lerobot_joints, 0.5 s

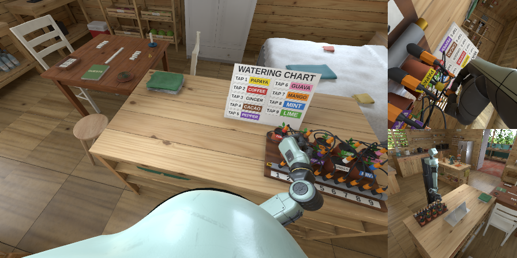R joints 50 3 123 55 -61 -126, 558 -334 975, 74 -66 -15, 67 75 0, 0, tips 22 41 128, 25 67 130, 8 54 76, -14 51 67. Torso joints 550. Base. Camera 102 18 1522, 59 15 -79, 25 -97 0
{"j1.pos": 50.4, "j2.pos": 3.2, "j3.pos": 122.7, "j4.pos": 54.8, "j5.pos": -60.9, "j6.pos": -126.4, "grip.pos": 0, "thumb_x.pos": 22.5, "thumb_y.pos": 41.0, "thumb_z.pos": 128.1, "index_x.pos": 25.4, "index_y.pos": 66.8, "index_z.pos": 130.4, "middle_x.pos": 8.4, "middle_y.pos": 53.9, "middle_z.pos": 76.3, "ring_x.pos": -13.5, "ring_y.pos": 51.4, "ring_z.pos": 67.5, "t1.pos": 549.6, "forward.pos": 0.0, "left.pos": 0.0, "turn_left.pos": 0.0}

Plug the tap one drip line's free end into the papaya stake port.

{"j1.pos": 50.4, "j2.pos": 2.9, "j3.pos": 122.3, "j4.pos": 55.1, "j5.pos": -60.5, "j6.pos": -127.0, "grip.pos": 0, "thumb_x.pos": 23.2, "thumb_y.pos": 51.8, "thumb_z.pos": 122.9, "index_x.pos": 27.0, "index_y.pos": 56.3, "index_z.pos": 124.1, "middle_x.pos": 8.4, "middle_y.pos": 53.4, "middle_z.pos": 77.0, "ring_x.pos": -13.5, "ring_y.pos": 51.5, "ring_z.pos": 67.4, "t1.pos": 549.6, "forward.pos": 0.0, "left.pos": 0.0, "turn_left.pos": 0.0}
